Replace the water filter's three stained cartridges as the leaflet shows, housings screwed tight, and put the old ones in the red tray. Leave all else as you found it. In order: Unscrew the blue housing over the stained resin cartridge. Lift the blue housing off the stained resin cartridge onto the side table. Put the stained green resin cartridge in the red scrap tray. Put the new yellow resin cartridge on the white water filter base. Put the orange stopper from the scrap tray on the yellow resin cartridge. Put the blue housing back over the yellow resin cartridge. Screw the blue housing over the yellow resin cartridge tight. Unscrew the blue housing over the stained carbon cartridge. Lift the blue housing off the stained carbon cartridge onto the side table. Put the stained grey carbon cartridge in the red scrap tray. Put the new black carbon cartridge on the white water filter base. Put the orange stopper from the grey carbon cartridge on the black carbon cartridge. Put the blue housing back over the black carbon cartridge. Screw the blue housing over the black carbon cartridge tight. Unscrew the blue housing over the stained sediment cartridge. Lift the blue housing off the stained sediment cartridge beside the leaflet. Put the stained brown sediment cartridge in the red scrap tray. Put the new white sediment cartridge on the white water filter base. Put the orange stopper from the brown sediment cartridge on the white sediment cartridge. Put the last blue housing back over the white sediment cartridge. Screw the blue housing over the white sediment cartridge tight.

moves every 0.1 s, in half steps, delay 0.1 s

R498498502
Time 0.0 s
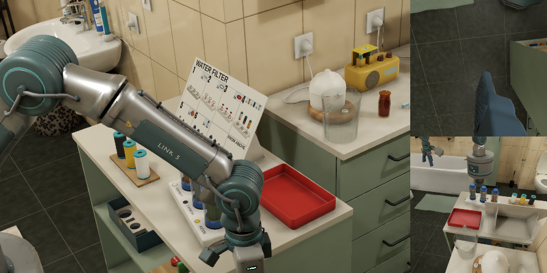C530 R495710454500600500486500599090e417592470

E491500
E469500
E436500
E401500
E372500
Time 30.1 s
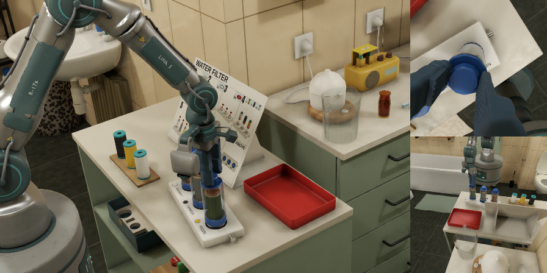C530 R476721570499600501478501402036e418584547

R513496501498422498500
R506490502498456498500
R502486498
hold
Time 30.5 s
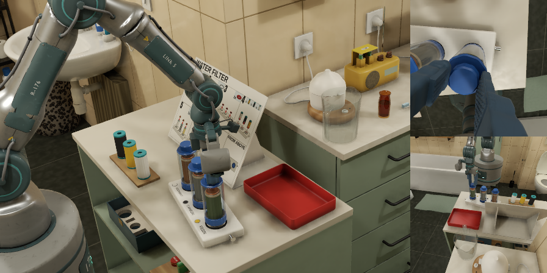C530 R478720570500600500515500401035e418584547

R496494497500500500500
hold
hold
R496476499
R496454499
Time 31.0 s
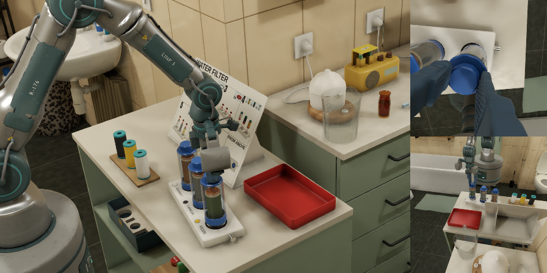C530 R478719570500600500515500401035e417584547

R498428498
R498414498
R501404496
R501404496
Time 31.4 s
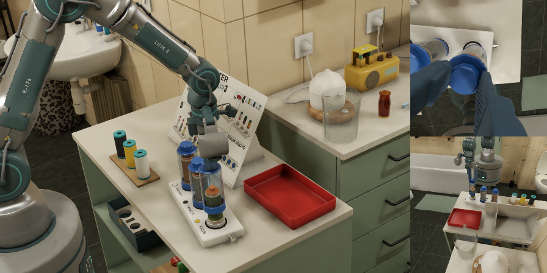C530 R478707570500600500515500401034e411579544

R503410494
R511418496
R537442497500504500500
R566470502500506500500
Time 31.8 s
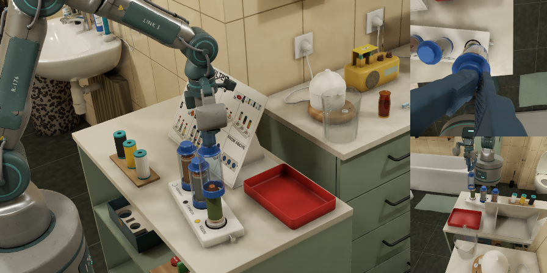C530 R480687570500600500515500401000e403575540

R588502504500508502500
R594526504500508500500
R583556499500510500500
R565578496500510498500
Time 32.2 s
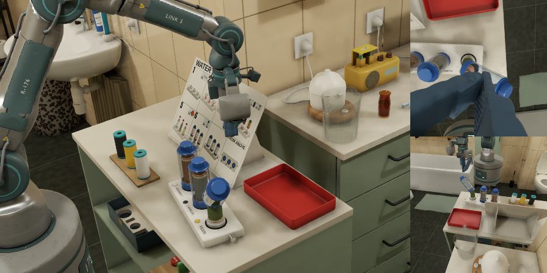C530 R495688570499600500510500400000e414581543

R542598497500510498500
R524606500500510498500
R512610503500510498500
R508604504500510498500
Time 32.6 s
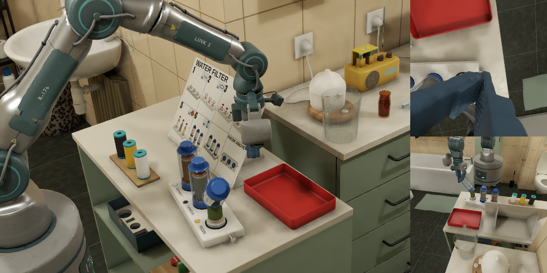C530 R506709570499600500502500400000e431594547

R504586502
R502562498500504498500
R498532496
R498510498502502498500
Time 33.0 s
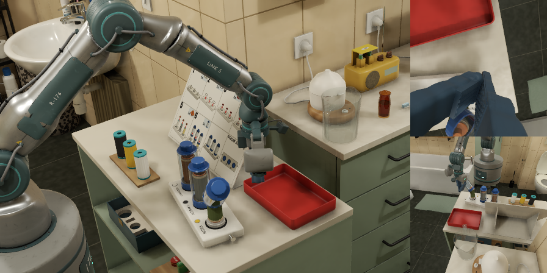C530 R507725571499600499498499400000e437601549

R498498498
hold
R498492498500500500540
R498470492500500500540
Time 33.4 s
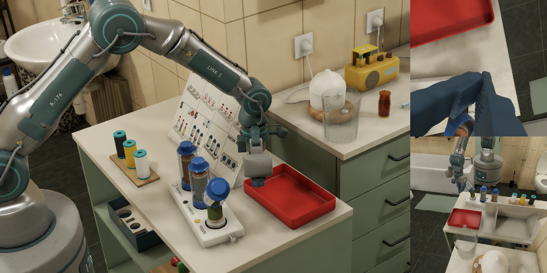C530 R507726571500600500497500400000e437601548

R498444484502502500540
R493428472510518502540
R487430464520536505534
R479440457527546510500
